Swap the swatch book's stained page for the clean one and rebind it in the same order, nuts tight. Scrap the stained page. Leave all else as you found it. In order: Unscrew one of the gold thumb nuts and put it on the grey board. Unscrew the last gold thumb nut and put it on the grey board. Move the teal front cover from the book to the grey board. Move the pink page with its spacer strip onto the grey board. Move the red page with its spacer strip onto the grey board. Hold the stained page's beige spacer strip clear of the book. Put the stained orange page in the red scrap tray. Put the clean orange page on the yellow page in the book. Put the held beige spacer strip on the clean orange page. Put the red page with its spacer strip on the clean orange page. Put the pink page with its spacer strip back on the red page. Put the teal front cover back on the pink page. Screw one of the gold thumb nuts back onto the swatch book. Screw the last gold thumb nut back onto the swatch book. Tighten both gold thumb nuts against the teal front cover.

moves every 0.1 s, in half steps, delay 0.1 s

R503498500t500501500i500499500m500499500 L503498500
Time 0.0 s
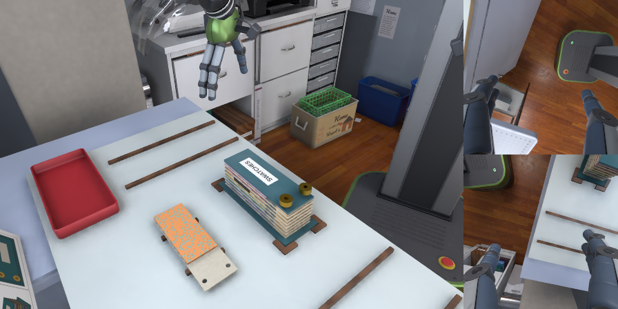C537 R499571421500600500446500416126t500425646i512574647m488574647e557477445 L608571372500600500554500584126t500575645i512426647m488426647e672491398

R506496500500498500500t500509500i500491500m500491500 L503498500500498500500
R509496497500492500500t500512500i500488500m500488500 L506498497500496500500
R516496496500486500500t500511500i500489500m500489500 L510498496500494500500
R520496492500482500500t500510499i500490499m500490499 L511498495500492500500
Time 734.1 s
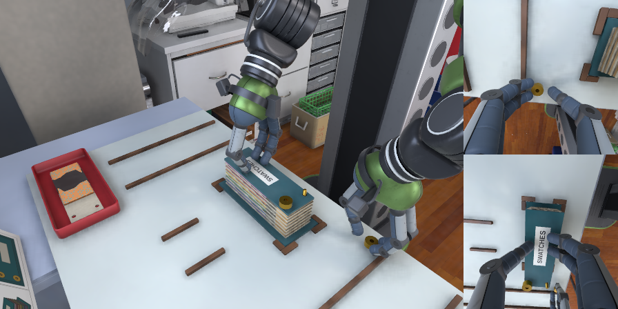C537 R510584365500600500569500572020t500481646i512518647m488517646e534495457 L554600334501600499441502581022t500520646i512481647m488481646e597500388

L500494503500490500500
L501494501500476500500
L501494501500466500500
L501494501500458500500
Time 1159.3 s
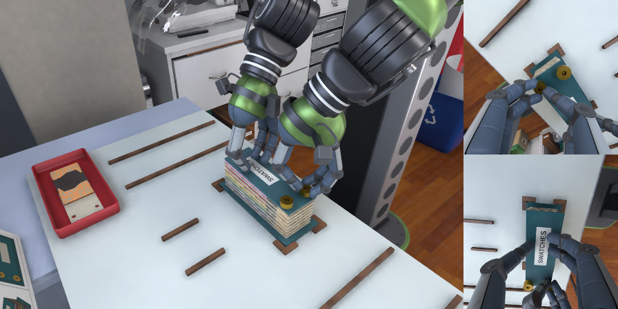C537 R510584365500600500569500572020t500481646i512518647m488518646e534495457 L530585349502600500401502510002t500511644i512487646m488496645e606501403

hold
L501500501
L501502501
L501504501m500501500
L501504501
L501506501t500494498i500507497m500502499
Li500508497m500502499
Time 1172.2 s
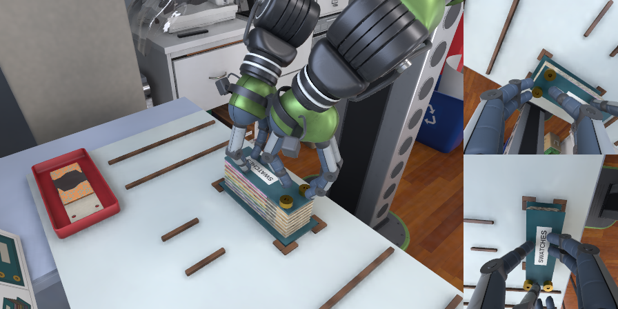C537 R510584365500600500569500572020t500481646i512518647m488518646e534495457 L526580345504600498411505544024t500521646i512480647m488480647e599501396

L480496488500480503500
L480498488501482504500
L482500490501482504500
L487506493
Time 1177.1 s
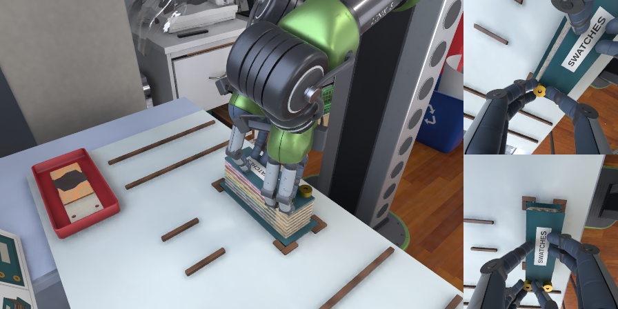C537 R510584365500600500569500572020t500481646i512518647m488518646e534495457 L521584342499600499552502586012t500516646i512487646m488486647e575494377

L499496501500434500500t500503500i500497500m500497500
L500498503500410500500t500503499i500495500m500496499
L500498503500402500500t500503500i500496500
L500498503500402500500t500502500
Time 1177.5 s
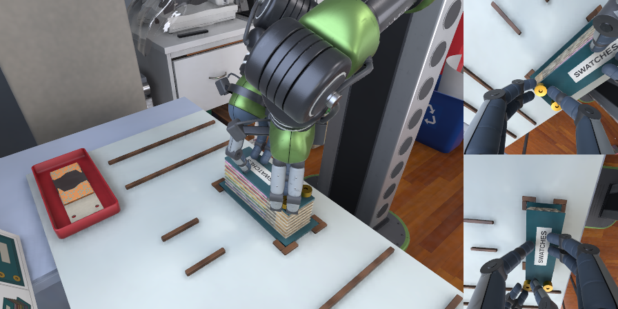C537 R510584365500600500569500572020t500481646i512518647m488518646e534495457 L521584341500600498514502599019t500519646i512484646m488483647e578495378

L500498503500402500500t500501500i500498500
L500498503499402501500
L499498504499402501500
L500498503499402501500i500499500
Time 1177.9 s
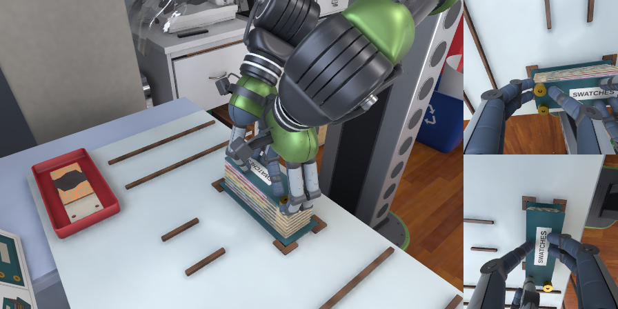C537 R510584365500600500569500572020t500481646i512518647m488518646e534495457 L521584341501600498455502589022t500521646i512482646m488482646e585498383

L499498501499402501500
L500500500499402501500
L499502501500406503500
L500504503500436503500
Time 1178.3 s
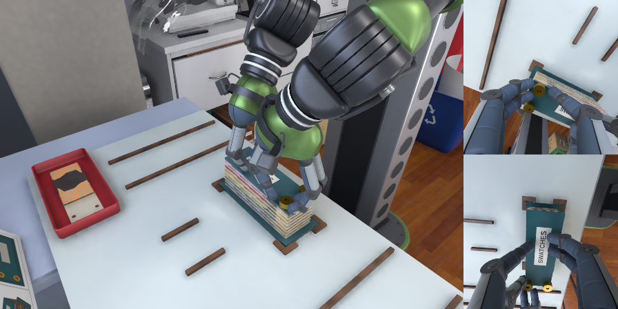C537 R510584365500600500569500572020t500481646i512518647m488518646e534495457 L520584341502600499412502547022t500521646i512481646m488481646e593500390

L501502504499468501500
hold
hold
hold
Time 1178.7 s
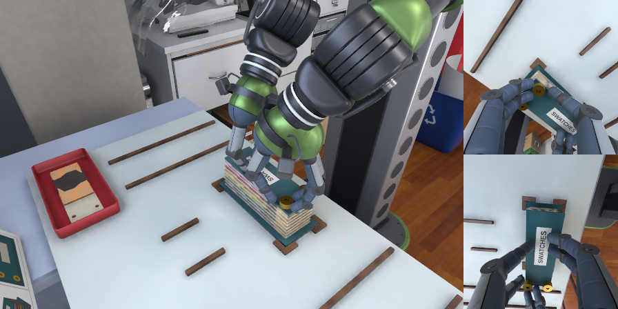C537 R510584365500600500569500572020t500481646i512518647m488518646e534495457 L520584341502600499404502527022t500521646i512481646m488481646e596501393

L501500501
hold
hold
L501498501
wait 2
Lt500494499i500504500m500504500
hold
Lt500495500i500504500m500504500
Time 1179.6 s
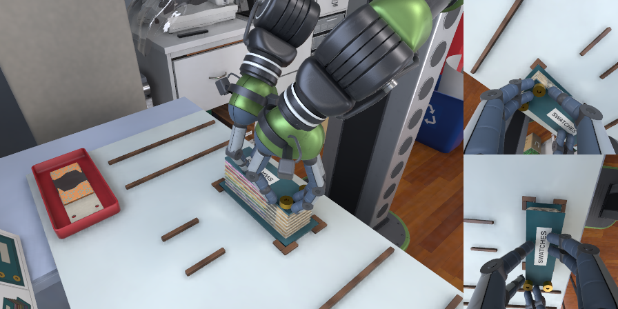C537 R510584365500600500569500572020t500481646i512518647m488518646e534495457 L521584341502600499404502528021t500520646i512482646m488482646e596501393

Lt500496500i500504500m500504500
Lt500498499i500501499m500502499
hold
Lt500496499i500502500m500504499
hold
L500498503500516500500
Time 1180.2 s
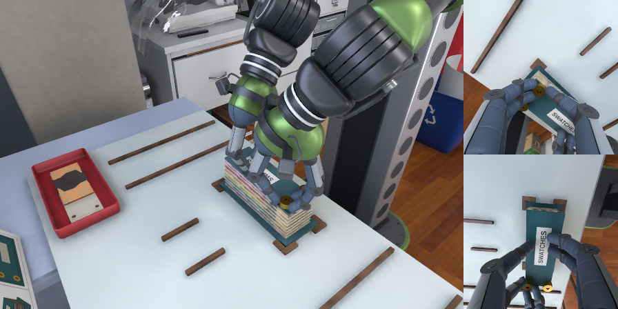C537 R510584365500600500569500572020t500481646i512518647m488518646e534495457 L521585341502600499404502528013t500515645i512485646m488485647e596501393

L501498504500544500500
L503500503500568500500
L503500503500580500500
L501498501500584500500
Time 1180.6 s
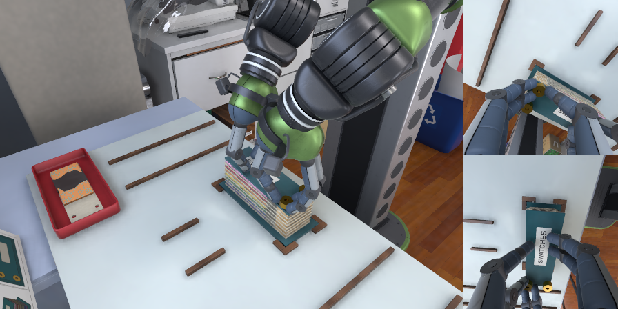C537 R510584365500600500569500572020t500481646i512518647m488518646e534495457 L521585341501600498415502553012t500515646i512486647m488486647e594500391

L501498501501584499500
L501498501501584499500
L501498501501584499500
L503498500500584500500
